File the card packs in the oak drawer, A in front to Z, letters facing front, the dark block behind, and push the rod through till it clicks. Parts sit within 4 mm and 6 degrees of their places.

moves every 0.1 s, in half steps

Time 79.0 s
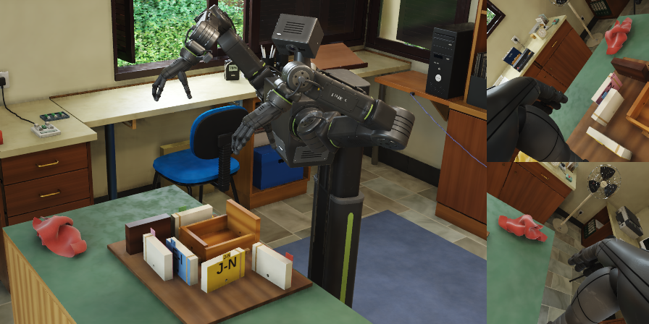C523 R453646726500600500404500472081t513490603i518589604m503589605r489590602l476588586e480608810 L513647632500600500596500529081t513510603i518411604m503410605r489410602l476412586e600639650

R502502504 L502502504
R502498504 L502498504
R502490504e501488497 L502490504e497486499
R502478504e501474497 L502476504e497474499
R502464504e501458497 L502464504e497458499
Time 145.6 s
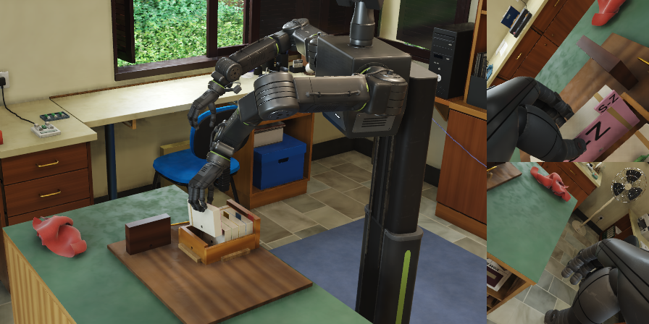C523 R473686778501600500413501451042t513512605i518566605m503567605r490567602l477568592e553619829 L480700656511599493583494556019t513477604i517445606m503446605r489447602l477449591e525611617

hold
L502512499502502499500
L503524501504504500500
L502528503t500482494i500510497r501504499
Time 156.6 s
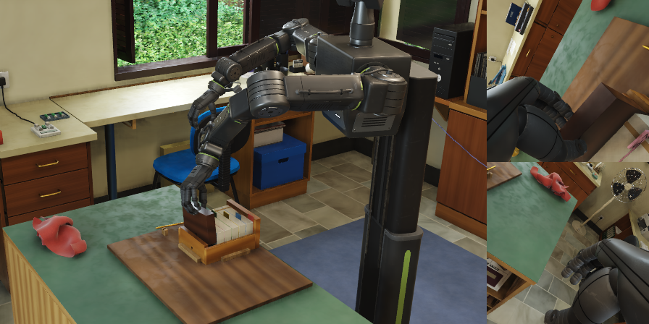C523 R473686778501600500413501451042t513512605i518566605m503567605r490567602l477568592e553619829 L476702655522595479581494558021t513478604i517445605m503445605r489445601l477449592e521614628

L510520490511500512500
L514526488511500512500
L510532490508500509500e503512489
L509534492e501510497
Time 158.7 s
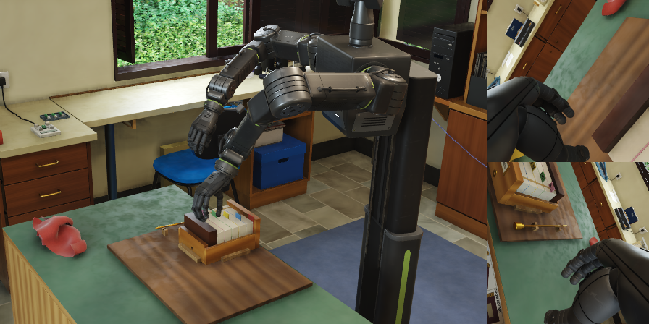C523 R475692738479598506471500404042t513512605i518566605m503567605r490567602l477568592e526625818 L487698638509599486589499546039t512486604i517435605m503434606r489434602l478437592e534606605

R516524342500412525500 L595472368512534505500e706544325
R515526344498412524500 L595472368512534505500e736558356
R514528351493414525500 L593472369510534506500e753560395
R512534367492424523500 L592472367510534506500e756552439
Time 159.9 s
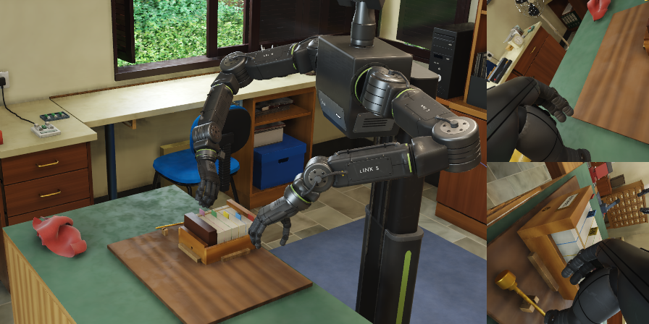C523 R477715693462589475554500416042t513512605i518566605m503567605r490567602l477568592e500641784 L523686584499600500600501499042t512488604i517434605m504433606r489434602l477432592e618623579

L503502501500500500500
hold
hold
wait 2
R500502504 L501500506
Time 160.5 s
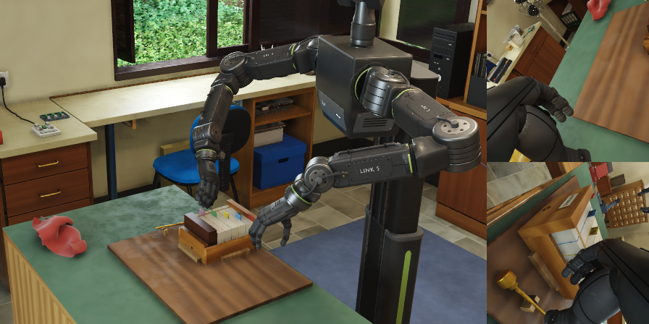C523 R477715693462589476554500416042t513512605i518566605m503567605r490567602l477568592e500641784 L523686584499600500600501499042t512488604i517434605m504433606r489434602l477432592e618623579

R499502507 L501502506
L501502506
hold
hold
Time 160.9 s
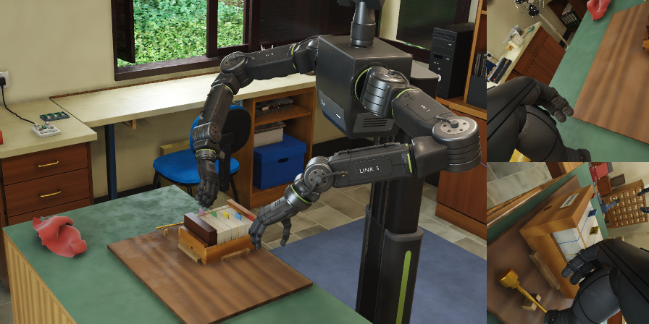C523 R477715694462589476554500416042t513512605i518566605m503567605r490567602l477568592e501641785 L523686585499600500600501499042t512488604i517434605m504433606r489434602l477432592e618623579

hold
Ri500501500
R501500502t500496500i500505501m500502500r500498499
Rt500489501i501512501m501509501r500485493l501493500
Rt500482500i502518500m502516501r501472478l504473490
Rt500482498i502517498m502519500r502472463l505465472
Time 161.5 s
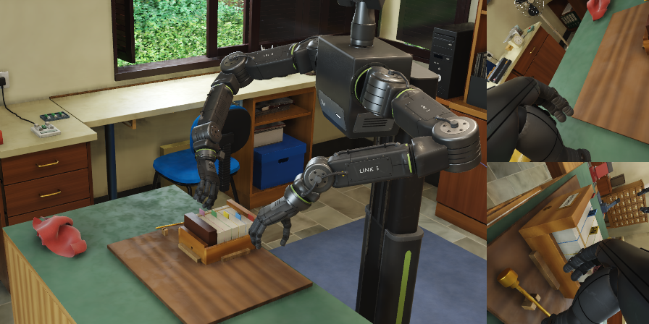C523 R477715694462589476554500416064t513501606i519579606m504576606r490550593l479556591e501641785 L523686585499600500600501499042t512488604i517434605m504433606r489434602l477432592e618623579

Rm501514499r501483466l503476462
Rr501495480
Rl500500486
hold
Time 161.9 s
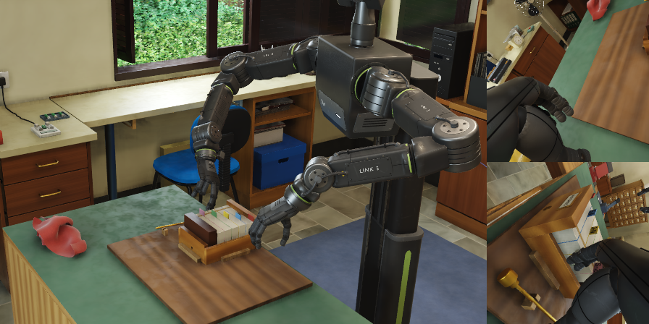C523 R477715694462589476554500416081t513490603i520589604m505589606r491533559l482532553e501641785 L523686585499600500600501499042t512488604i517434605m504433606r489434602l477432592e618623579

R501506502t500508501i500496501m500496500r500501496
R499516503i500495501m500495500
R499528503t500510501i500493501m500492500l500501499
R500536504498498501500t500507500i500490500m500489500
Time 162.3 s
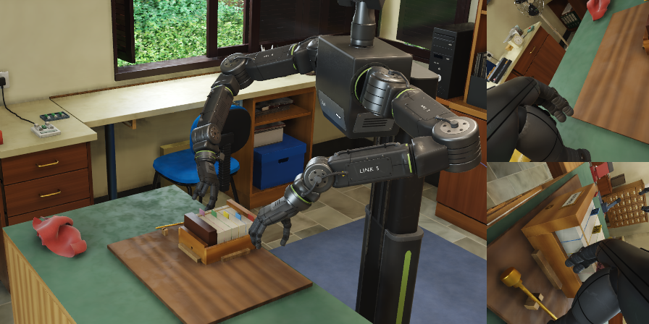C523 R477717694462589475554500416073t513498604i520583606m505584605r491534556l482532550e501642784 L523686585499600500600501499042t512488604i517434605m504433606r489434602l477432592e618623579

R500540504t500509500i500489500m500489500
R500538504t500512500i500490500m500488500
R500538504t500514500i500489500m500488500
R502538503t500513500i500489500m500488500
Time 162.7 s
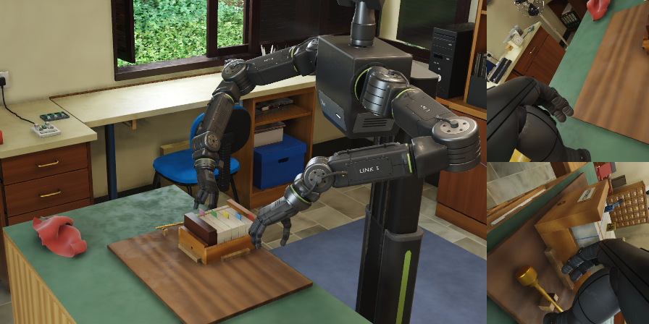C523 R477723694462589475555499416045t513512604i520569606m505569606r491534555l482533550e502647783 L523686585499600500600501499042t512488604i517434605m504433606r489434602l477432592e618623579

R501536502t500511500i500489500m500488500e503516489
R501534502t500501500i500498500m500498500e501512490
R501530502t501510498i499494499m500494498r500500499l501500499
R501520502t500501500i500495500m500496500r500499500l501500500
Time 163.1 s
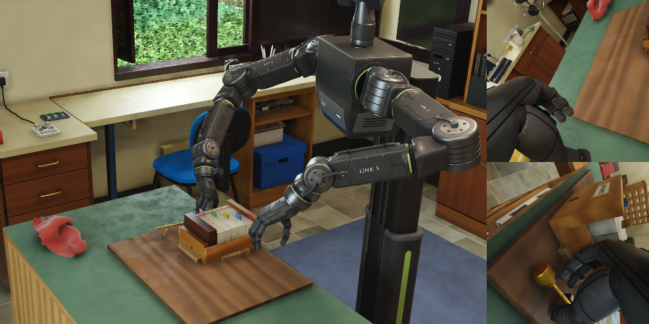C523 R477729694462589475555499416027t513521604i520560605m505560605r491534555l482533550e503651781 L523686585499600500600501499042t512488604i517434605m504433606r489434602l477432592e618623579

Rt499502500i500495500
Rt500509498i500494499m500495499r500500499
Rt502520494i499490497m500491496r500500497l500500498
Rt503528488i498486495m500486494
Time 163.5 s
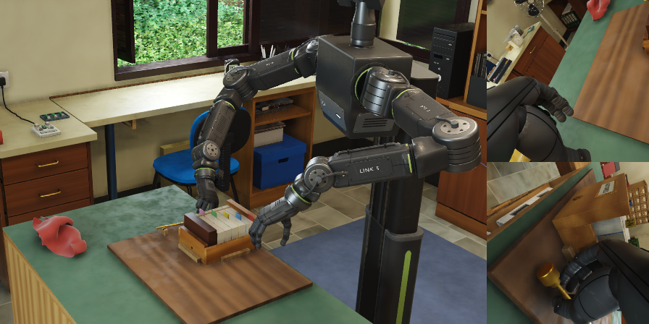C523 R477730694462589475555500416007t513532602i519551604m505552604r492534554l482533549e503651781 L523686585499600500600501499042t512488604i517434605m504433606r489434602l477432592e618623579

Rt503523489i498487495m500488495r500500497
Ri499489496m499488495l501500498
Rt502517491i499489496r500500498
Rt502518490m499487494r500500498l500500498
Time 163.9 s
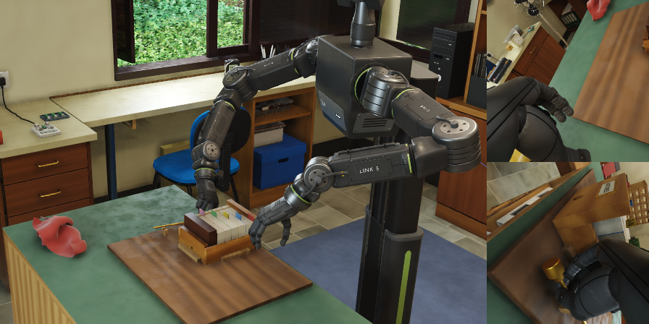C523 R477730694462589475555500416000t514538601i519547603m504549603r492533551l483533546e503652781 L523686585499600500600501499042t512488604i517434605m504433606r489434602l477432592e618623579

Rt502520489i498489495m500487494r500500498l500500498
Rm501486494r500501498
hold
Rt502521489i498489496r500501499l500501499
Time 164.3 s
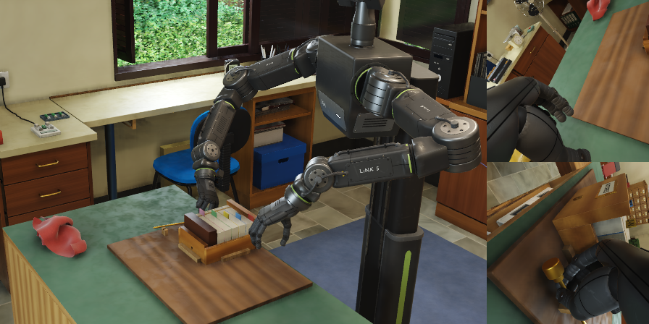C523 R477730694462589475555500416000t514538601i520546603m507549604r492534549l482533545e503652781 L523686585499600500600501499042t512488604i517434605m504433606r489434602l477432592e618623579

R503496505t501517492i498491497m498488495r500501499
R507476508t500509496i499495498m497492496r500501498l500501498
R514458513t500503499i499498499m497495497 L502500503
R528454521t500501500i499500500m498495498r500501499l500501499
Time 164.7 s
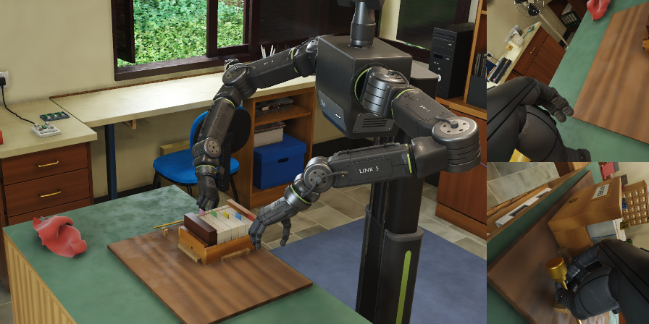C523 R477727695462589475554500416000t514537602i520546604m506548604r492535547l482534543e503649783 L523686585499600500600501499042t512488604i517434605m504433606r489434602l477432592e618623579

R548464535
R575482551502502499500t500505498i500499500e509454552
R599496568502504496500t500507498i500498500r499501500
R615504577501504495500
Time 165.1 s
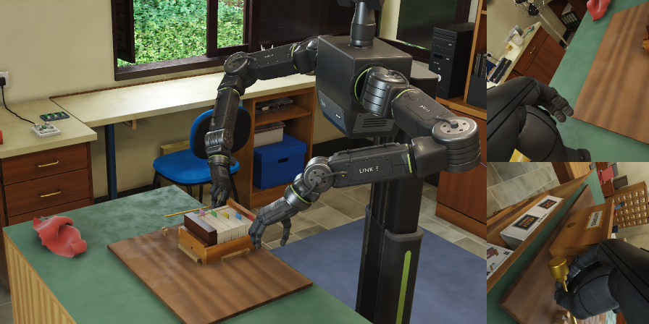C523 R488722702461589476554500416000t514536602i519547604m505547604r492536547l482535543e505642791 L523686585499600500600501499042t512488604i517434605m504433606r489434602l477432592e618623579

R622508580501504495500t499505498m500496498
R624508581502504496500t499506498i500497499
R623508582502504496500
R621508579502504496500
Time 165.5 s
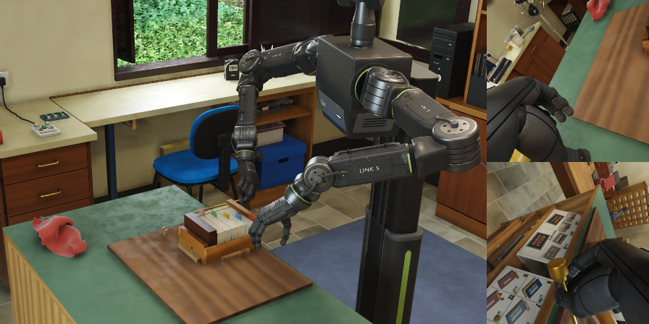C523 R510723716463590478551500414000t514536603i519546604m505547604r491536547l482535543e518644807 L523686585499600500600501499042t512488604i517434605m504433606r489434602l477432592e618623579

R616510563502502496500i500499500
R604514528502502496500
R588518489
R574522448
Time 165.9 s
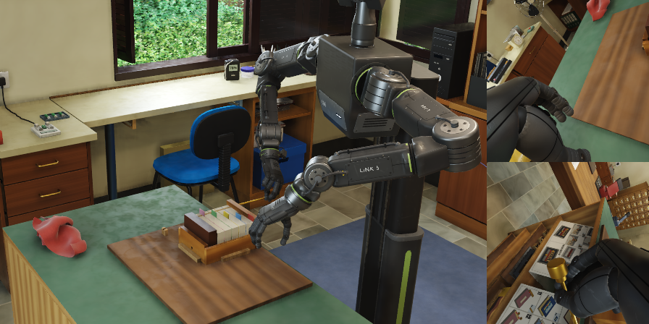C523 R528725723465591480550500413000t514536603i520546605m505547604r491536547l482535543e530647814 L523686585499600500600501499042t512488604i517434605m504433606r489434602l477432592e618623578

R567522423
R563522409
R561530413
R551518427
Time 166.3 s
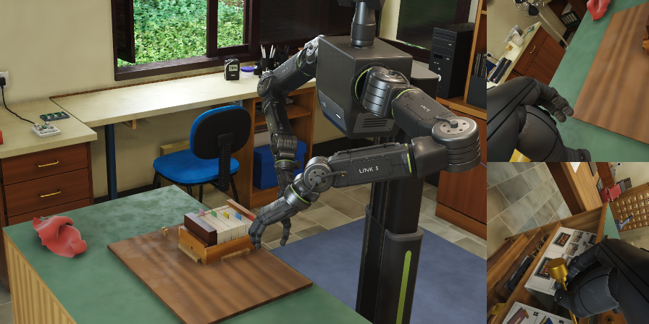C523 R539729709465591480550500413000t514536603i520546605m505547604r491536547l482535543e532663805 L523686585499600500600501499042t512488604i517434605m504433606r489434602l477432592e618623578

R538512449
R521508472
R510504490
hold
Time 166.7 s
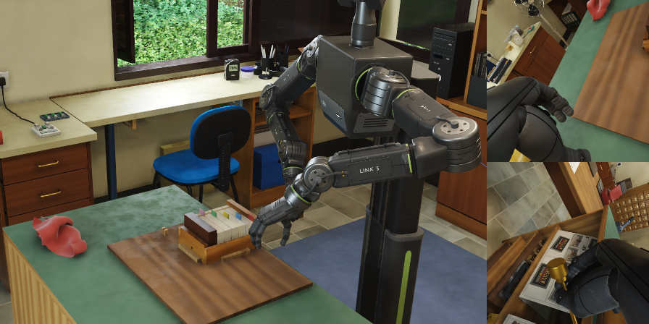C523 R544730701465591480550500413000t514536603i520546605m505547604r491536547l482535543e533670800 L523686585499600500600501499042t512488604i517434605m504433606r489434602l477432592e618623578

hold
hold
R499500503498492504500
R498500501495482507500
R498498501493476508500
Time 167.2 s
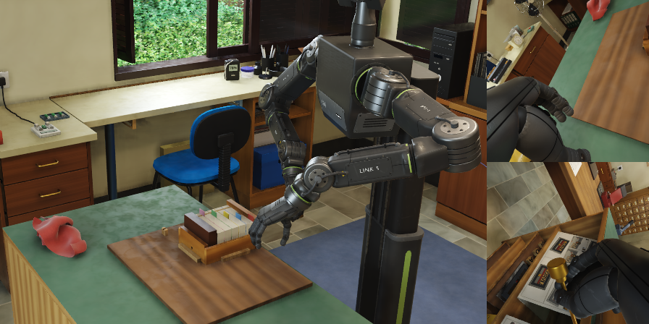C523 R543730701464591477554500416000t514536603i520546605m505547604r491536547l482535543e532669800 L523686585499600500600501499042t512488604i517434605m504433606r489434602l477432592e618623578

R498498501492474509500
R498498501492474509500
R496500500492474509500
R494500497495478507500
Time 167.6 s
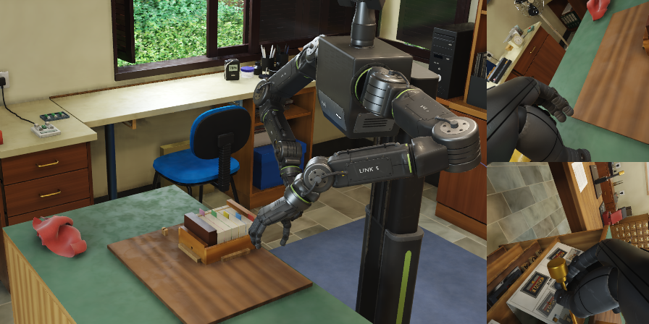C523 R543729701463587467566500425000t514536603i520546605m505547604r491536547l482535543e528666799 L523686585499600500600501499042t512488604i517434605m504433606r489434602l477432592e618623578

R491500496497484506500
hold
R497500499
hold
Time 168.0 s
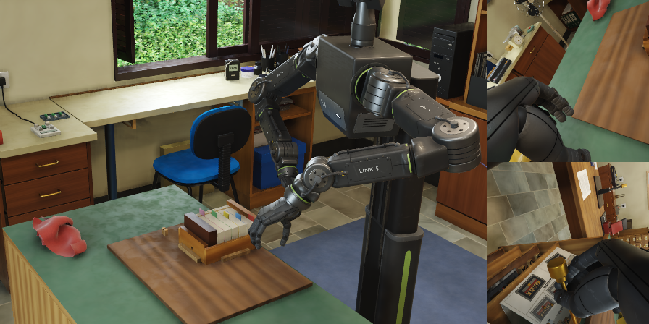C523 R541729700463586464571501430000t514536603i520546605m505547604r491536547l482535543e524664798 L523686585499600500600501499042t512488604i517434605m504433606r489434602l477432592e618623578

hold
hold
R500500500
R497500499
R496500498
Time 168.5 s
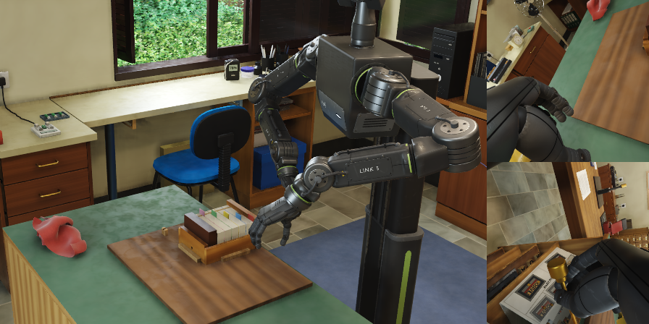C523 R541729700463586464571501430000t514536603i520546605m505547604r491536547l482535543e524664798 L523686585499600500600501499042t512488604i517434605m504433606r489434602l477432592e618623578

R496500498
R495500499
R494502497
R494502497
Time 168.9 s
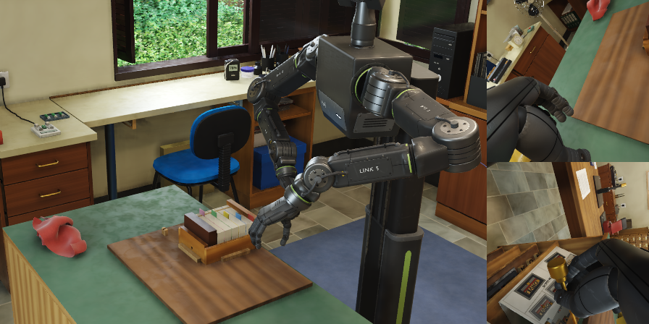C523 R540729699463586464571501430000t514536603i520546605m505547604r491536547l482535543e523664797 L523686585499600500600501499042t512488604i517434605m504433606r489434602l477432592e618623578

R494502497
hold
hold
hold
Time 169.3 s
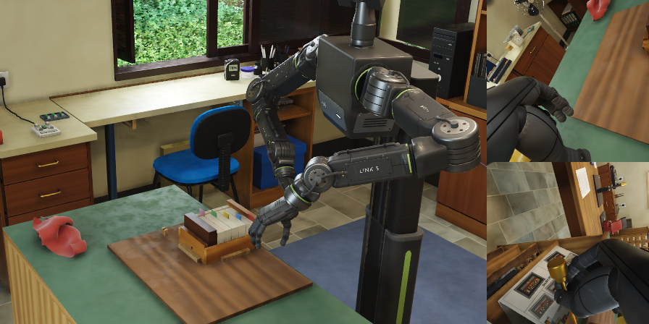C523 R539729698463586464571501430000t514536603i520546605m505547604r491536547l482535543e523664796 L523686585499600500600501499042t512488604i517434605m504433606r489434602l477432592e618623578

R485502490
R468502477
R452502465
R446500462
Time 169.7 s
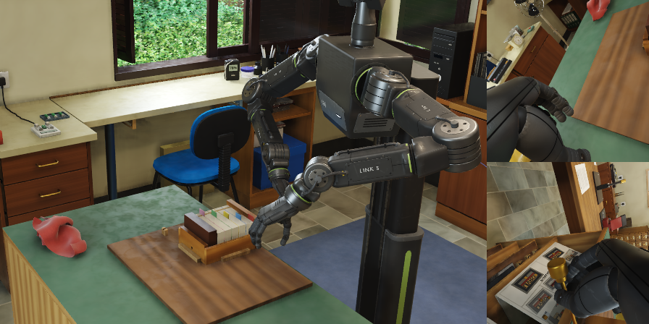C523 R533729694463586463571501430000t514536603i520546605m505547604r491536547l482535543e519663793 L523686585499600500600501499042t512488604i517434605m504433606r489434602l477432592e618623578

R445500460
R445500460
R443500461
R446500462
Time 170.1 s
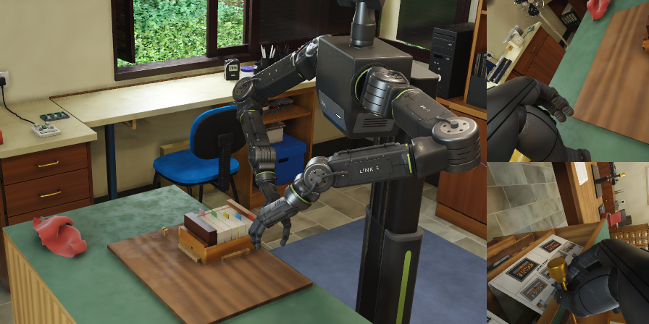C523 R523729687463586464571501430000t514536603i520546605m505547604r491536547l482535543e512661785 L523686585499600500600501499042t512488604i517434605m504433606r489434602l477432592e618623578

R451502466
R458502471t500505498m500497500
R472502484t500502499i500499500m500499500
R486500492t500499500i500501500m500500499
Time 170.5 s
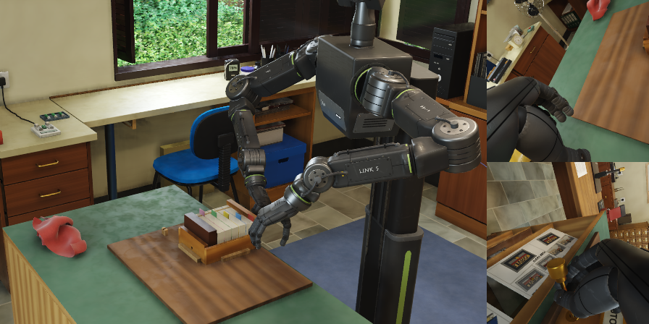C523 R516729682463586464571501430000t514535603i520547605m505548605r491536547l482535543e506658778 L523686585499600500600501499042t512488604i517434605m504433606r489434602l477432592e618623578

Rt500499500i500501500m500501499
Rt500498500i500502500m500502500
Rt500498500i500503500m500503500
Rt499493500i500507500m500506500r500499501l500500501
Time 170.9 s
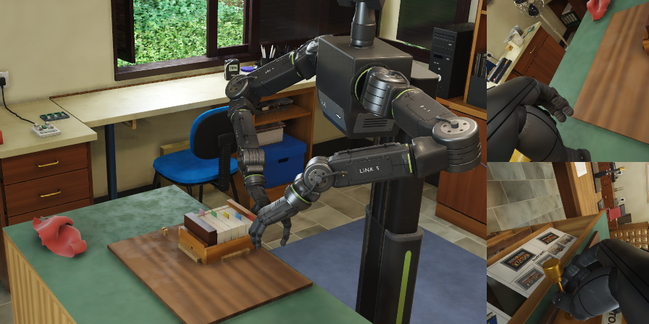C523 R516729682463586464571501430005t514532603i520550605m505551604r491536547l482535543e506658778 L523686585499600500600501499042t512488604i517434605m504433606r489434602l477432592e618623579

Rt499487501i500514500m500511501
Rt499487501i500511500r500498505l501498504
Rt499491501m500506501r500499503l501497504
Rt499495500r500499506l501499504
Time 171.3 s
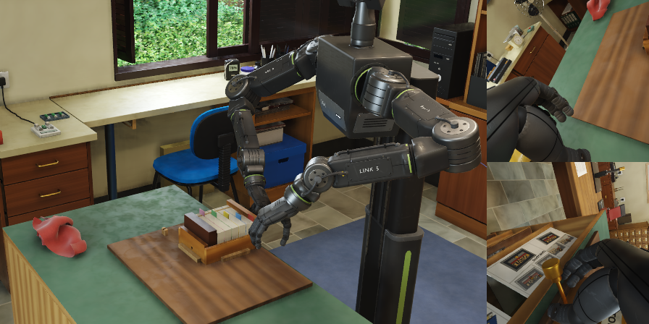C523 R516729681463586464571501430030t513519604i520562605m505561605r491534551l482533547e506658778 L523686585499600500600501499042t512488604i517434605m504433606r489434602l477432592e618623578

Rl500500503
hold
Rr500500502
R502502503l500500501
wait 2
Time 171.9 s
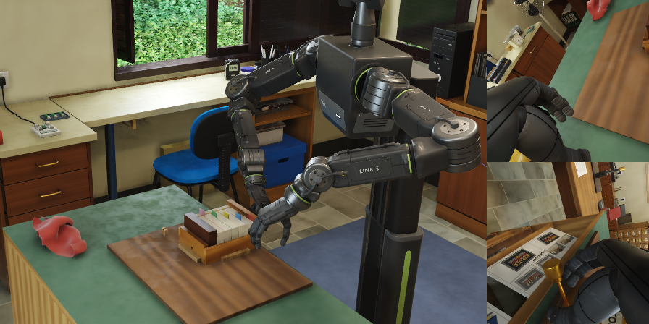C523 R516729682463586464571501430031t513517604i520562605m505561605r491534556l482533550e506658778 L523686585499600500600501499042t512488604i517434605m504433606r489434602l477432592e618623578

R520504514500506500500
R537506525499512498500l501500500
R557508539499520498500
R562508548500522500500
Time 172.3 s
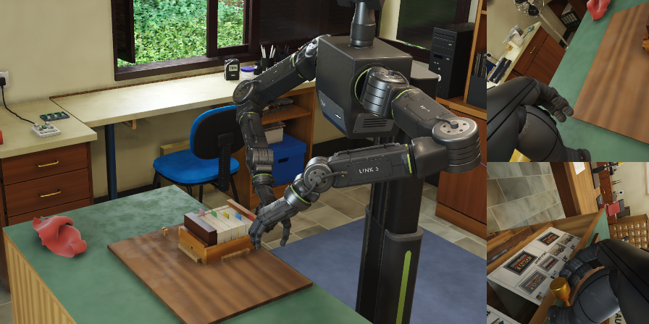C523 R523730686462586466566500425032t513517604i520562605m505561605r491534556l482533550e512663783 L523686585499600500600501499042t512488604i517434605m504433606r489434602l477432592e618623579

R549506550500520500500
R527504547498516501500
R501502534498510501500
R481500520
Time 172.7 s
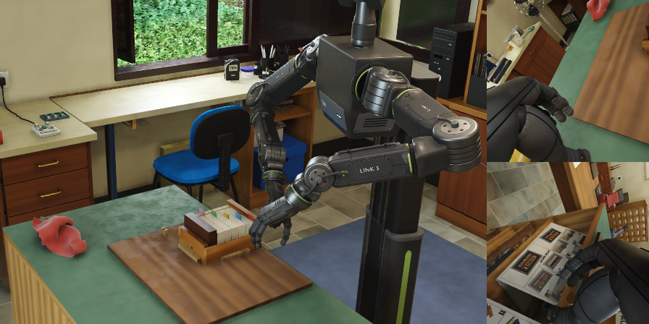C523 R527730693458586470559500419032t513517604i520562605m505561605r491534556l482533550e522667793 L523686585499600500600501499042t512488604i517434605m504433606r489434602l477432592e618623578

R471500502
R472500491
R482500489
R493500495
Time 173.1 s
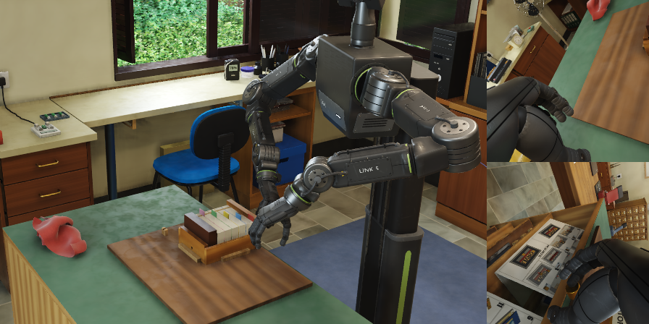C523 R522729692458586470558500419032t513517604i520562605m505561605r491534556l482533550e520665792 L523686585499600500600501499042t512488604i517434605m504433606r489434602l477432592e618623578

hold
hold
R501502502
R497502499
R494502497
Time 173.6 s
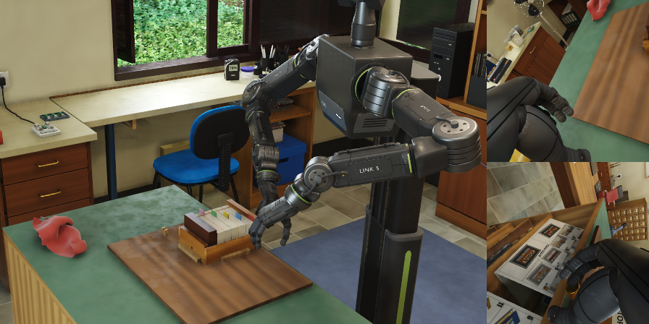C523 R522729692458586470558500419032t513517604i520562605m505561605r491534556l482533550e519665792 L523686585499600500600501499042t512488604i517434605m504433606r489434602l477432592e618623578

R490502494
R489502493
R489502493m500501500
R490502494
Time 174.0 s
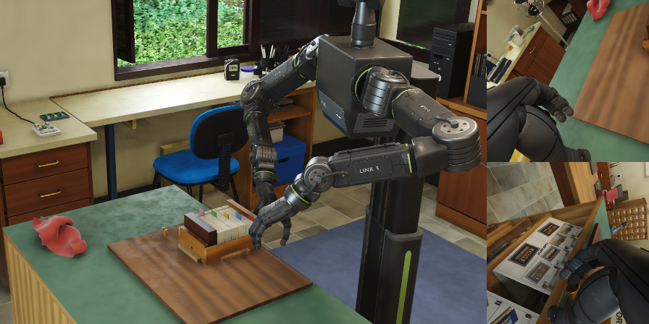C523 R520729690458586470559500419032t513517604i520562605m505561605r491534556l482533550e518665790 L523686585499600500600501499042t512488604i517434605m504433606r489434602l477432592e618623578

R490502494
R490502494
R489500493
R489500493
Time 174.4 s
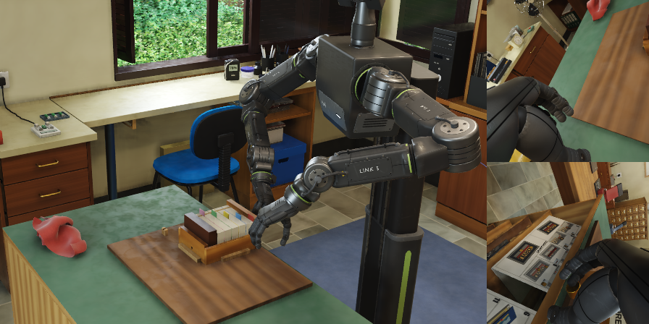C523 R518729689458586470559500419032t513517604i520562605m506562605r491534556l482533550e517664788 L523686585499600500600501499042t512488604i517434605m504433606r489434602l477432592e618623578

R489500493
R490502494
R490502494
R490502494
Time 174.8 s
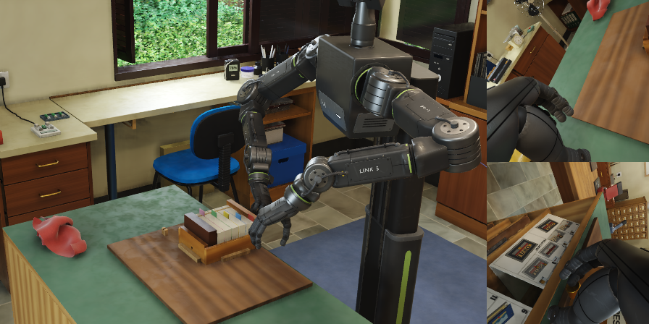C523 R516729687458586470558500419032t513517604i520562605m506562605r491534556l482533550e515664787 L523686585499600500600501499042t512488604i517434605m504433606r489434602l477432592e618623578

R492502493
R492502493
R490502494
R490500494
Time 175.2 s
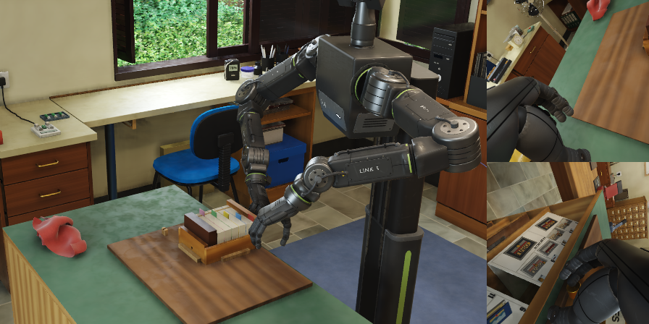C523 R514729686458586470558500419032t513517604i520562605m506562605r491534556l482533550e514664785 L523686585499600500600501499042t512488604i517434605m504433606r489434602l477432592e618623578

R491500496
hold
R497502499m499500500
R497502499
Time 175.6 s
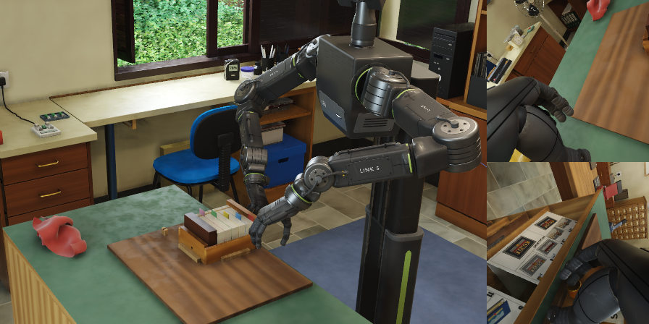C523 R513729685458586470559500419032t513517604i520562605m506562605r491534556l482533550e513663784 L523686585499600500600501499042t512488604i517434605m504433606r489434602l477432592e618623578

hold
hold
R511496512
R527486526t500496500i500503500m499504500
R533464541t500494500i500505500m499506500
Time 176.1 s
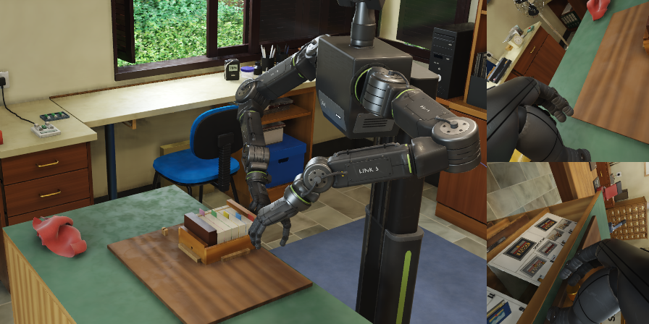C523 R516728687458586470559500419036t512515604i520563605m505564605r491534556l482533550e514663786 L523686585499600500600501499042t512488604i517434605m504433606r489434602l477432592e618623578

R527440551t500497500i500503500m500503500
R516420556t500493500i500507500m500506500
R509414557t500497500i500503500m501502500
R506424547t500493500i500507500m500507500
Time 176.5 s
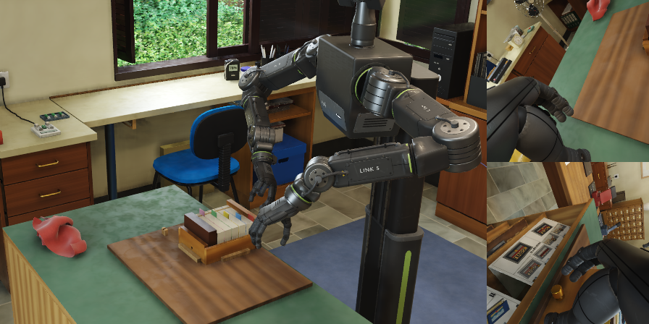C523 R518714697458586470558500419047t512510604i520569605m505569605r491534556l482533550e516656797 L523686585499600500600501499042t512488604i517434605m504433606r489434602l477432592e618623578

R505442536t500493500i500506500m500506500
R503468521
hold
Rm500501500
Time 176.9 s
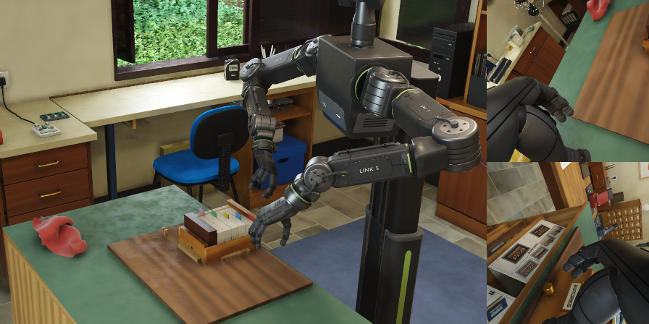C523 R519708700458586470558500419059t512503604i520575605m505575605r491534556l482533550e517650802 L523686585499600500600501499042t512488604i517434605m504433606r489434602l477432592e618623578

hold
hold
hold
hold
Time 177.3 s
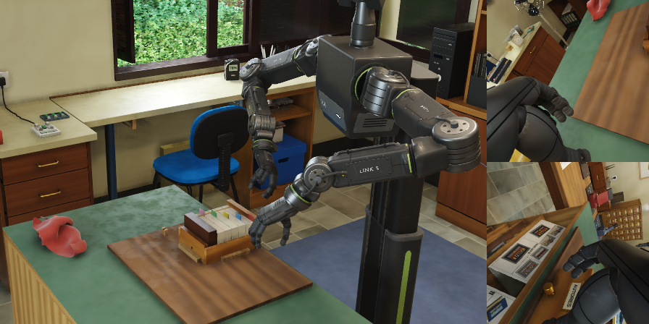C523 R519708700458586470558500419060t512503604i520575605m505575605r491534556l482533550e517650802 L523686585499600500600501499042t512488604i517434605m504433606r489434602l477432592e618623578

hold
hold
hold
hold
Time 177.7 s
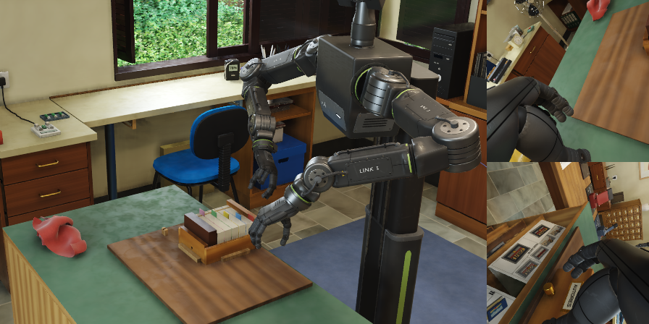C523 R519708700458586470558500419060t512503604i520575605m505575605r491534556l482533550e517650802 L523686585499600500600501499042t512488604i517434605m504433606r489434602l477432592e618623578

done
